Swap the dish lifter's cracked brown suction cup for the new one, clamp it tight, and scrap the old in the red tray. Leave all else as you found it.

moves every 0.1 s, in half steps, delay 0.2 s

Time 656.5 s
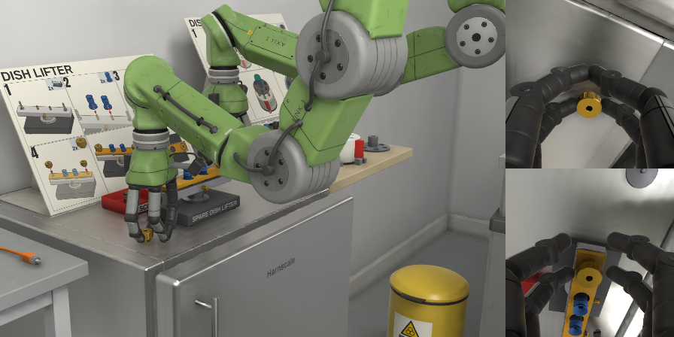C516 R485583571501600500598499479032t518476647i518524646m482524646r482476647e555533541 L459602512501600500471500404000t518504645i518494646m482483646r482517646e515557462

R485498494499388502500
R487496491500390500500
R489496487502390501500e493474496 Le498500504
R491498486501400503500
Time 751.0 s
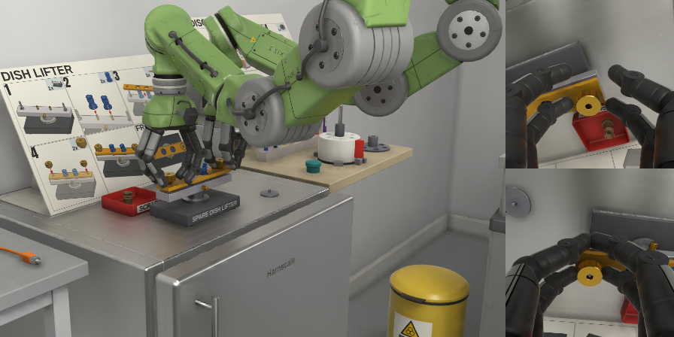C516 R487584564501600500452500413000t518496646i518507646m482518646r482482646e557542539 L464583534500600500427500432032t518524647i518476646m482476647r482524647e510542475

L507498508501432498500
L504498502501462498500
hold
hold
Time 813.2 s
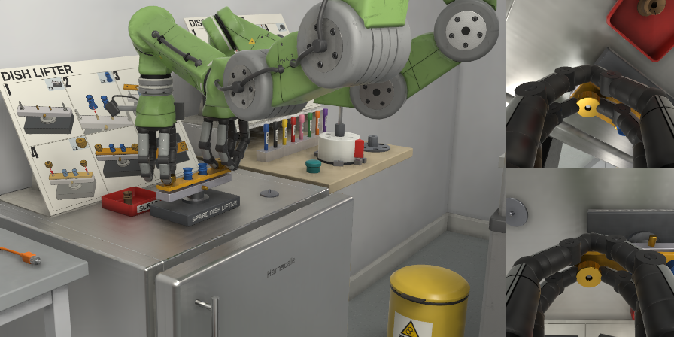C516 R487584563501600500439501421000t518498644i518504645m482513646r482484646e556543538 L457583538500600500504500600000t518504645i518497645m482484645r482513645e506533479

R502496496500512500500
hold
hold
L503498499500506500500
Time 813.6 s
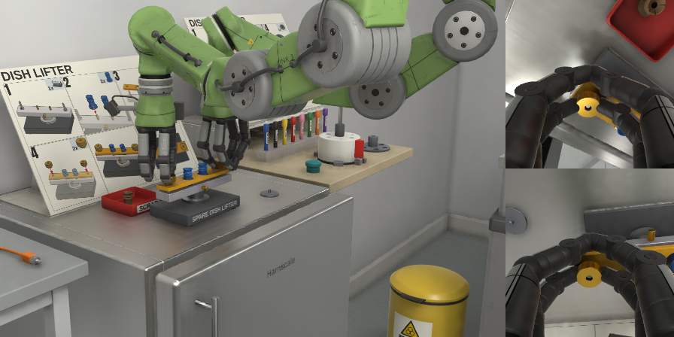C516 R487584563501600500433501426000t518498644i518504645m482514646r482484646e556543538 L457583538500600500504500600000t518504645i518497645m482484645r482513645e506533479

L502498501500512500500
L503498499500514500500
L501498498500516500500
L501498498500516500500
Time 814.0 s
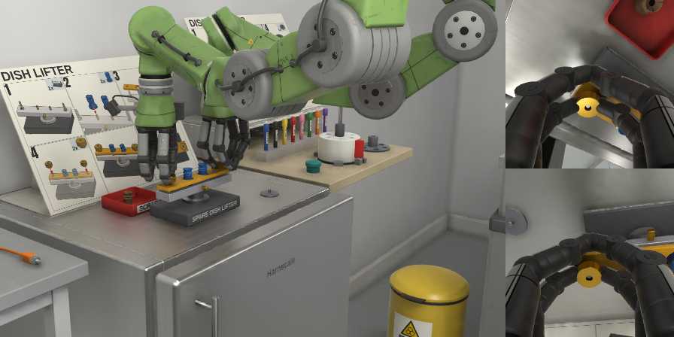C516 R487584563501600500433501426000t518498644i518504645m482514646r482484646e556543538 L457583538500600500510500599000t518504645i518497645m482484645r482513645e506533479

L501498498500516500500
L501498498500516500500
L503498499500516500500
L504498497500516500500
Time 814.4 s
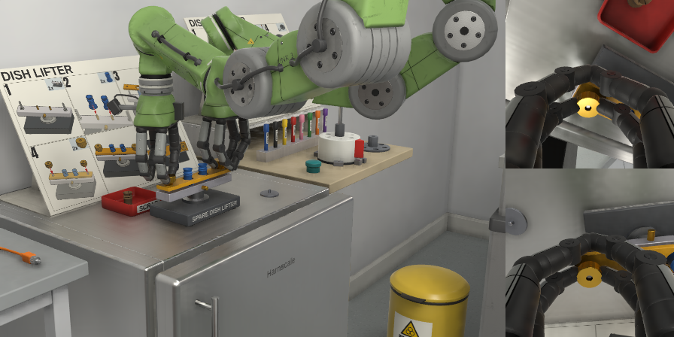C516 R487584563501600500433501426000t518498644i518504645m482514646r482484646e556543538 L457583539500600500521500598000t518504645i518497645m482484645r482513645e506532479

L504498497500516500500
L503498499500514500500
L502498496500510500500
L502498496500506500500
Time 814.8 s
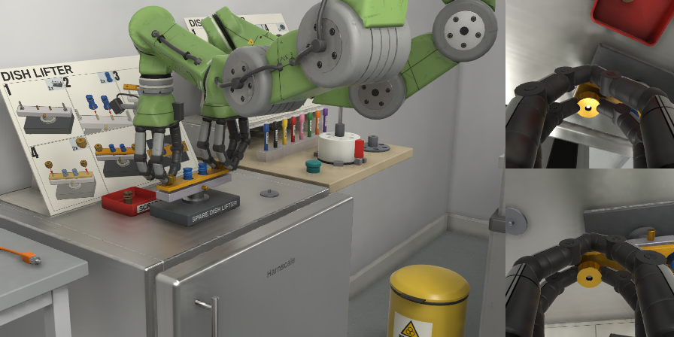C516 R487584563501600500433501426000t518498644i518504645m482514646r482484646e556543538 L458583539500600500532500595000t518504645i518497645m482484645r482513645e506532479

L501498498500506500500
L501498498500508500500
hold
L502498496500504500500
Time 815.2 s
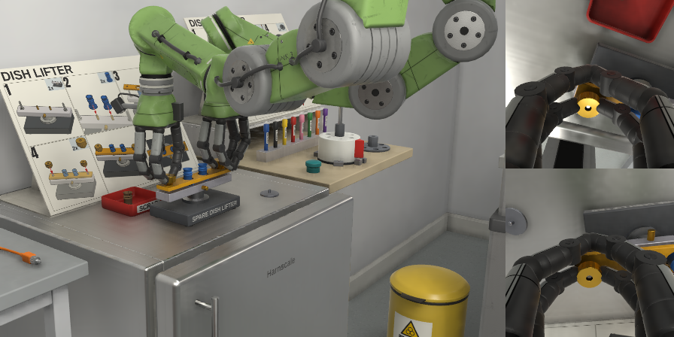C516 R487584563501600500433501426000t518498644i518504645m482514646r482484646e556543538 L458583539500600500536500593000t518504645i518497645m482484645r482513645e506532480

hold
hold
L503498499502510501500
L503500499502516501500
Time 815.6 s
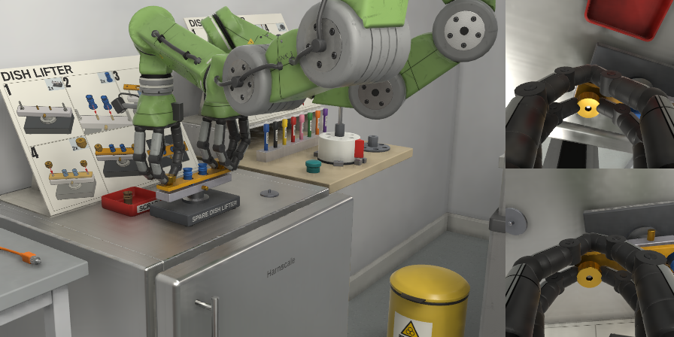C516 R487584563501600500433501426000t518498644i518504645m482514646r482484646e556543538 L458583539500600500537500593000t518504645i518497645m482484645r482513645e506532480

L503500499500518500500
L503500499500518500500
L504500497500518500500
L504500497500518500500
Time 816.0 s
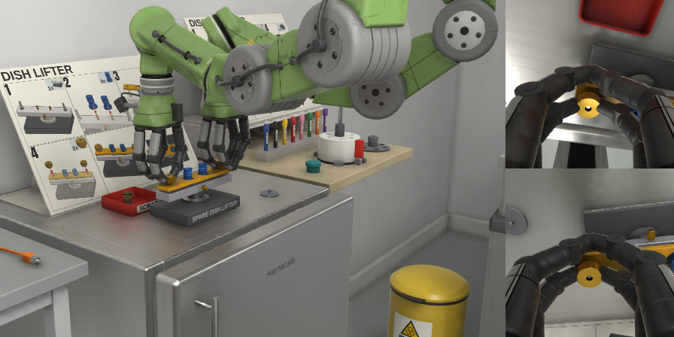C516 R487584563501600500433501426000t518498644i518504645m482514646r482484646e556543538 L458583540500600500547500588000t518504645i518497645m482484645r482513645e506531480

L504500500500518500500
L504498500500518500500
L504498497500512500500
hold
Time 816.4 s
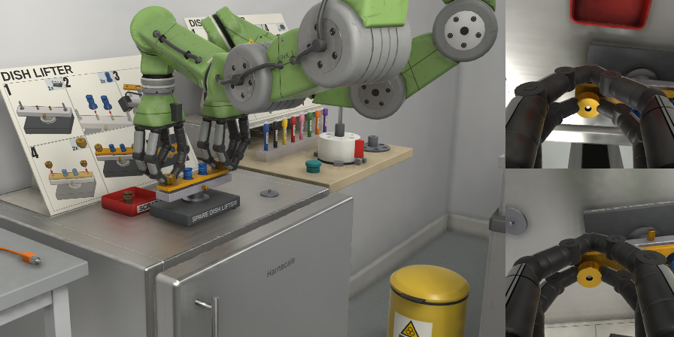C516 R487584563501600500433501426000t518498644i518504645m482514646r482484646e556543538 L458583540500600500557500582000t518504645i518497645m482484645r482513645e506531480

hold
L503500499500510500500
L504500500500516500500
L504500500500518500500
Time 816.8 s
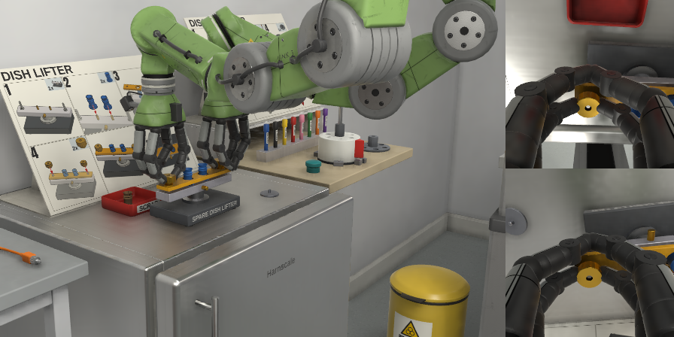C516 R487584563501600500433501426000t518498644i518504645m482514646r482484646e556543538 L458583540500600500560500580000t518504645i518497645m482484645r482513645e506531480

L503500499500518500500
L504500497
hold
hold
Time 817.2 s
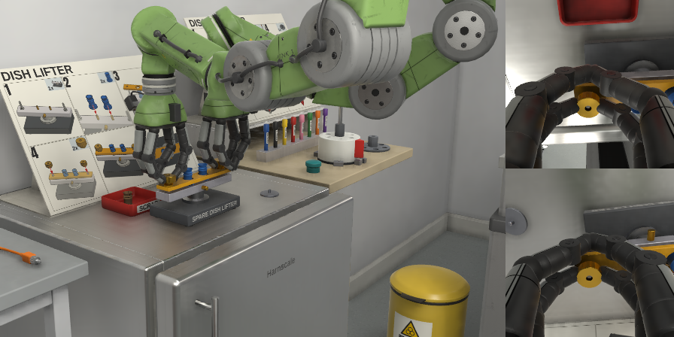C516 R487584563501600500433501426000t518498644i518504645m482514646r482484646e556543538 L459583541500600500567500574000t518504645i518497645m482484645r482513645e506530480

L503500499500510500500
L504500500500518500500
L504500500501520503500
L503498499501518503500
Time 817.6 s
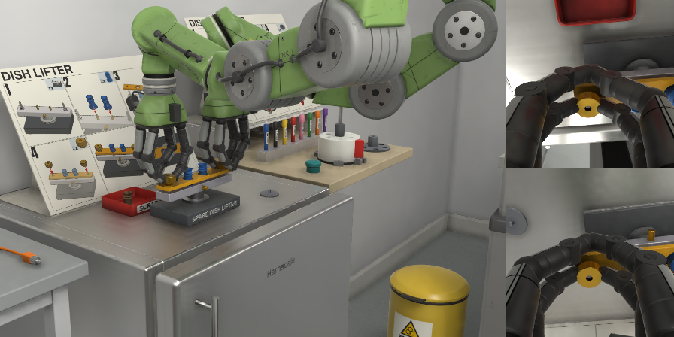C516 R487584563501600500433501426000t518498644i518504645m482514646r482484646e556543538 L459583541501600500571500570000t518504645i518497645m482484645r482513645e506530480

L503498499500512500500
hold
hold
Rt500526482i500462470m500458471 Li500537470m500540475r500460472
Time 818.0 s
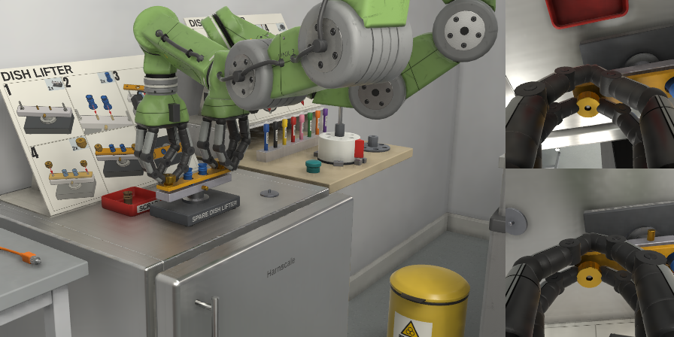C516 R487584563501600500433501426000t518498644i518504645m482514646r482484646e556543538 L459583541500600500576500565000t518504645i518497645m482484645r482513645e506530480

Rt500516489i500473481m500468481r500533482 Lt500483488i500526481m500531484r500470482
Rt500495498i500499496m500491495r500511495 Lt500504498i500500496m500510496r500492495
Rt500479502i500519502m500509501r500494501 Lt500519502i500480502m500493501r500510501
Rt500479503i500522503m500512501r500491501 Lt500520502i500477503m500491501r500512501
Rt500484503m500512501r500491501 Lm500490502r500512502
R501500498m500507500 L501500498r500507501
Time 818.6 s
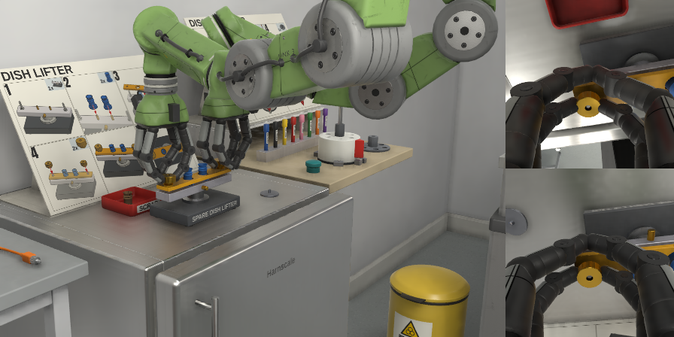C516 R487584563501600500432501426008t518486645i518510644m482518646r482481646e556543538 L459583541500600500576500565008t518514645i518490644m482481645r482517645e506530480

Rr500498500 Lm500498500r500502500
Lm500501500r500499500
Rr500501500
Rm500503501
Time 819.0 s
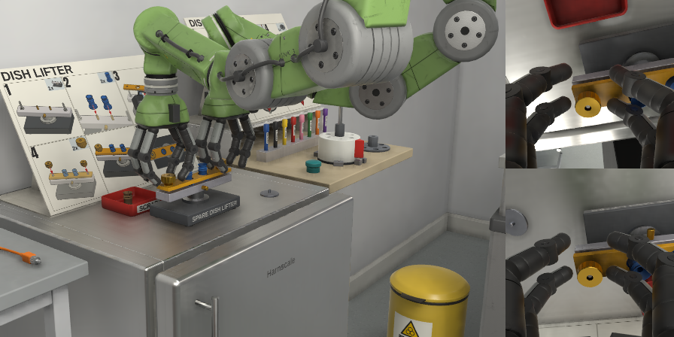C516 R487584563501600500432501427033t518475647i518525647m482524646r482474647e556543538 L459584541500600500577500564034t518525646i518475647m482474647r482525647e506530480

hold
L501498498
R501494498 L501492498
R501486498m500504501 L499486497
R500474500m500501500e497480501 L499476497e496498503
R503464499m500499500 L501466498
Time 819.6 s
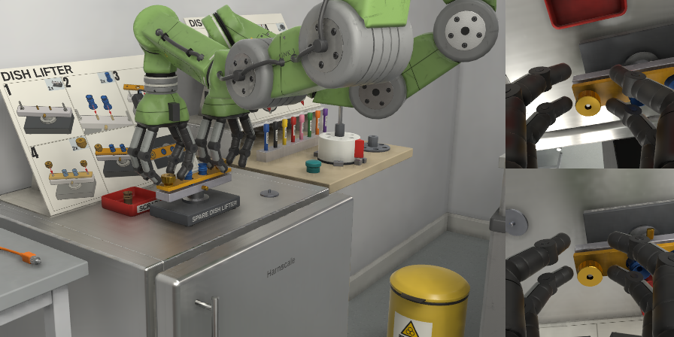C516 R487582563501600500432501427034t518475647i518525647m482527647r482475647e556543539 L459582541500600500577500564034t518525646i518475647m482475647r482525647e506529480

R503454499 L503454499
R503452499 L504452497
R501466498 L503466499
R501486498500500500500m500499500 L503488499500500500500
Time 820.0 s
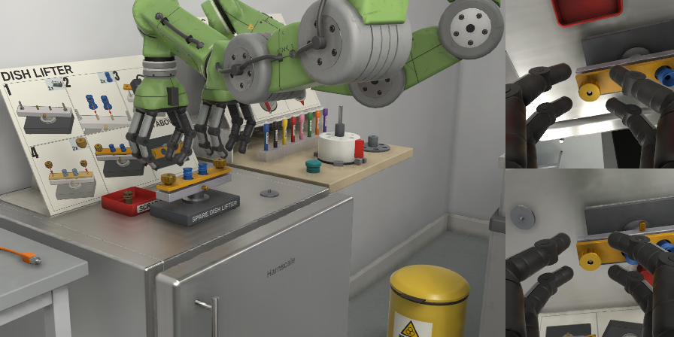C516 R487574563501600500432501427034t518475647i518525647m482526647r482475647e555537539 L459573541500600500577500564034t518525646i518475647m482475647r482525647e506526481

hold
L501500498
R503498499t500498500i500502500m500502500r500498500 L500498496t500503500i500497500m500497500r500503500
R509496505502498501500t500492500i500508500m500508500r500493500 L501494489500498500500t500509500i500491500m500491500r500509500
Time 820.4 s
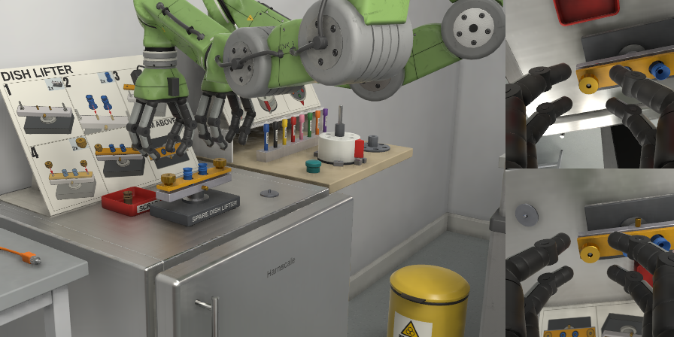C516 R487572563501600500432501427034t518475647i518525647m482525647r482475647e555536539 L459572541500600500577500564034t518525646i518475647m482475647r482525647e506526481

R517492511502496501500t500487500i500513500m500513500r500487500 L500490479500494500500t500514500i500486500m500486500r500514500
R525484520500492500500t500483500i500517500m500517500r500483500 L497482467500490500500t500517500i500483500m500483500r500517500
R534478530500490500500t500482500i500519500m500518500r500481500 L497478455500488500500t500517500i500482500m500482500r500518500
R545474538500488500500t500482500i500519500m500519500r500481500 L498472444500484500500t500518500i500481500m500481500r500519500
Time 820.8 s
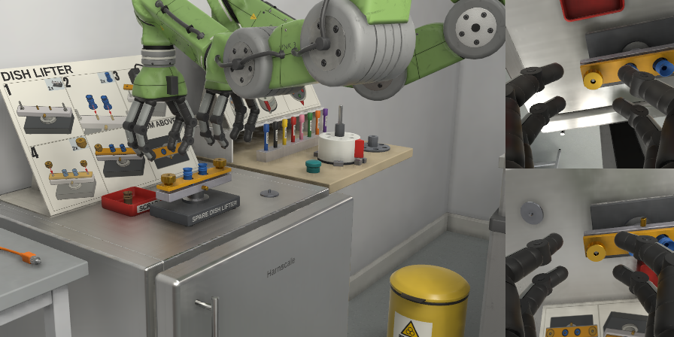C516 R490570566500600500434501425057t518463647i518536647m482536647r482464647e557535539 L458570537500600500574500567060t518539646i518463647m482463647r482537647e506526478

R557476542500488500500t500482499i500519499m500519499r500481499 L497472433500480500500t500518500i500481500m500481500r500519500
R561480542500490500500t500483499i500519499m500519499r500481499 L497480426498482499500t500518500i500481499m500481499r500519499
R563486543500492500500t500482499i500519499m500519499r500481499 L496490423498486499500t500518500i500481499m500482499r500519499
R567490545501494498500t500486500i500515500m500515500r500485500 L496492423498488499500t500511500m500486499r500514499
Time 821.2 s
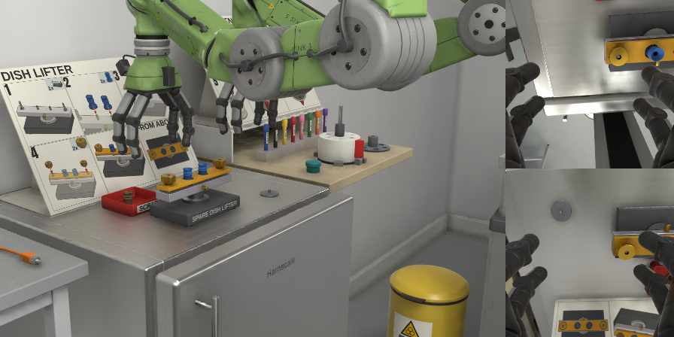C516 R501565575499600500441500419103t518440647i518559647m482559647r482441647e564531540 L458565523500600501565499576106t518561647i518440647m482440647r482560647e509525470

R568492543501494498500 L493492424498490499500t500507500i500492500
R568492539501494498500 L494492422498490499500
R564492537501494498500 L495492420497488501500
R560492532501494498500 L496492427497488501500
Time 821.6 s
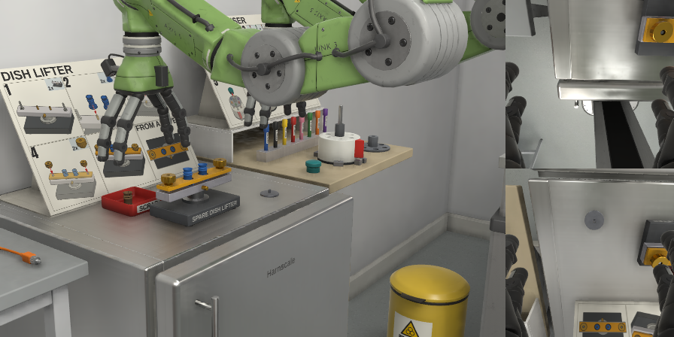C516 R515564584499600500445500417126t518426647i518574647m482574647r482426647e572529539 L456563507500600501559499581126t518574647i518426646m482426646r482574646e514525461

R551496527501496498500 L496494439498492499500
R536498522 L497496455498494499500
R523498517501498498500 L498498470
R511500508 L500500484
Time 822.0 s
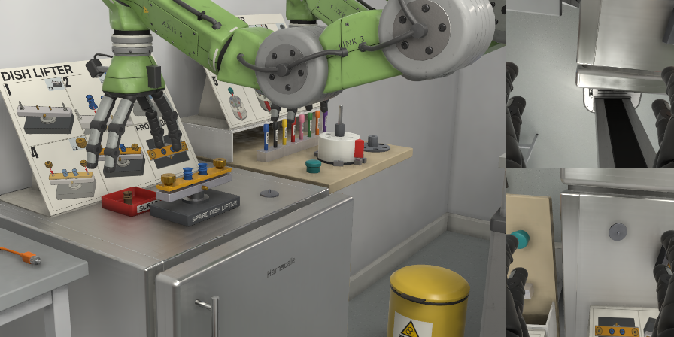C516 R526563591500600500448500415126t518426647i518574647m482574647r482426647e576527538 L455562494500600501553499585126t518575647i518426647m482426646r482574646e517524455

hold
hold
hold
hold
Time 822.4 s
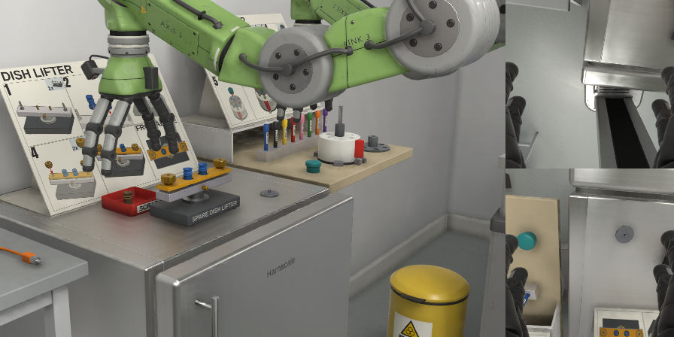C516 R527563592500600500448500414126t518426647i518574647m482574647r482426647e576527539 L455562492500600500553500585126t518575647i518426647m482426646r482574646e518524454

hold
hold
L503500499
hold
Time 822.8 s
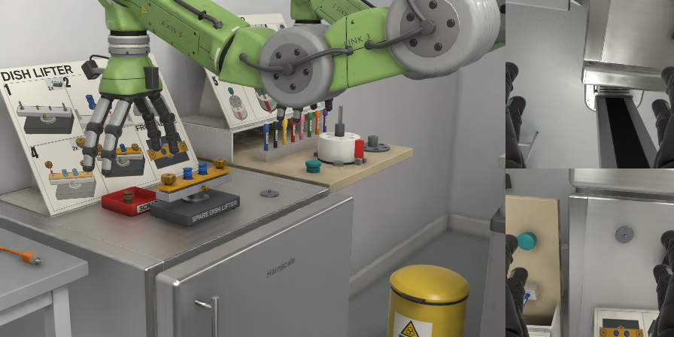C516 R527563592500600500448500414126t518426647i518574647m482574647r482426647e576527539 L455562492500600500553500585126t518575647i518426647m482426646r482574646e518524454

hold
hold
hold
hold
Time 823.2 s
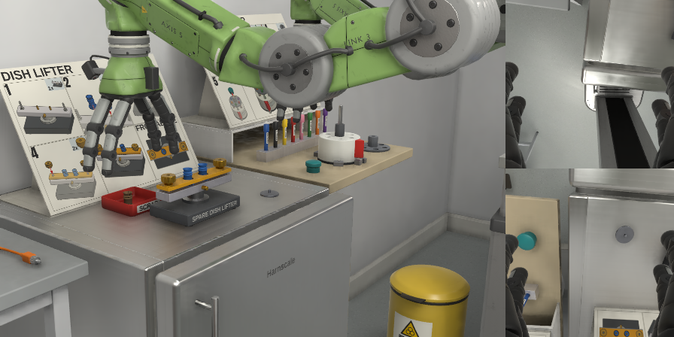C516 R527563592500600500448500414126t518426647i518574647m482574647r482426647e576527539 L455562492500600500553500585126t518575647i518426647m482426646r482574646e518524454

done
